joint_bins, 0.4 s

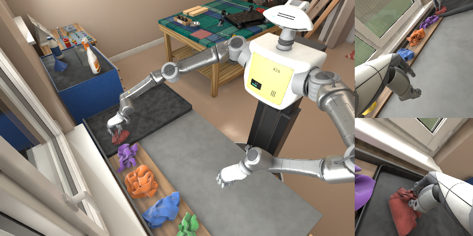R joints 63 46 -99 20 -68 25 -167, 818 -528 51, 5 -2 -100, 91 -42 6, 5, tips 17 39 134, 27 60 136, 5 60 136, -11 54 132. L joints 84 65 -123 126 8 -37 99, 542 174 132, 0 0 -100, -87 50 1, 23, tips 14 -23 134, 17 -79 136, 7 -47 80, -11 -44 72. Torso joints 779. Base. Camera 949 448 1061, -37 -59 -72, -81 59 -7

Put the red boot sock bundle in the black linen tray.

125 123 133 119 133 130 118 0 128 128 128 128 128 128 128 128 128 128 128 128 128 128 128 128 128 128 128 58 128 128 128 128 128 128 128 128 128 128 128 128 128 128 128 128
